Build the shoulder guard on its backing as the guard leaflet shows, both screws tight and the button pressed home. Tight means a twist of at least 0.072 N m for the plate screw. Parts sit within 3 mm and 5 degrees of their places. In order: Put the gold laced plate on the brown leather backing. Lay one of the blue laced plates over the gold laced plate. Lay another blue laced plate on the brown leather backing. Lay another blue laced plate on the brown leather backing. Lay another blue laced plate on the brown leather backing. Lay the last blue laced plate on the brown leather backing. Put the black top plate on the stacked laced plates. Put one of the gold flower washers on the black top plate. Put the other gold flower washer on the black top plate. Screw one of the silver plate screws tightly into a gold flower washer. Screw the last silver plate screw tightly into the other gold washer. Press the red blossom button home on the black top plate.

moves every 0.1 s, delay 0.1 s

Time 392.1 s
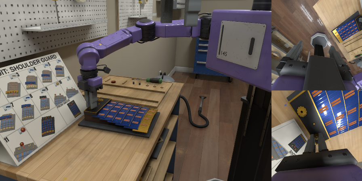C522 R457601456500600501586500448015e514529515 L526512379500600499464500593094e610456381

R500499500500462501500
R500500500500462501500
R500500500500463501500
R500500500500463500500
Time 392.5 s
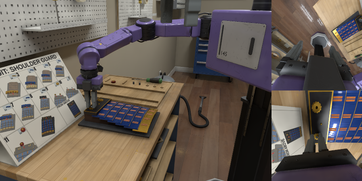C522 R457601456499600501600501493015e514528516 L526512379500600499464500593094e610456381

R500500499501463500500
R500500499501462500500
R501500499500462500500
R501500500500463500500
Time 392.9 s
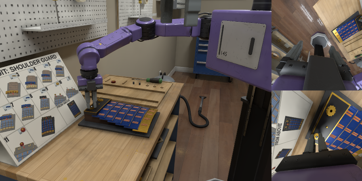C522 R457601456498600501592501538015e514527515 L526512379500600499464500593094e610456381

R500500501500463501500
R500500501500463501500
R500500501500462500500
R500500500500462500500
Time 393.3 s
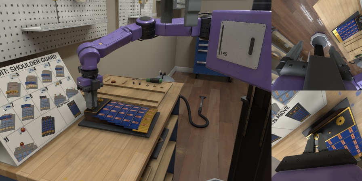C522 R457601456498600500566502575015e514526515 L526512380500600499464500593094e610456381

R500499499500462500500
R500499500500463501500
R500499500500463500500
R500500500500463500500
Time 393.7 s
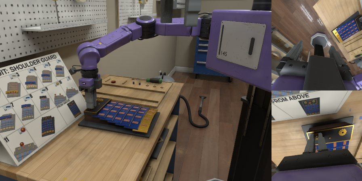C522 R457601456498600499525502597015e514525515 L526512379500600499464500593094e610456381

R500500500500462500500
R500500500500462501500
R500500500500462501500
R500500500500463500500
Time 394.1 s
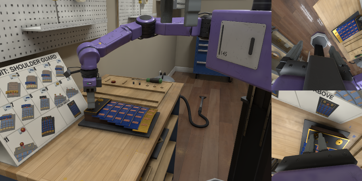C522 R457601456498600498478501598015e514524515 L526512379500600499464500593094e610456381

R500500500500463500500
R500500500500463500500
R500500500500469501500
hold
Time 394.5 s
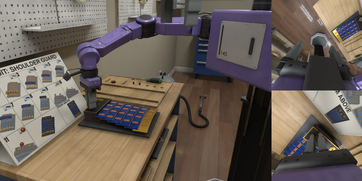C522 R457601456499600498437501578015e514524515 L526512379500600499464500593094e610456381

R500499501500493500500
hold
R500500500
R501500499
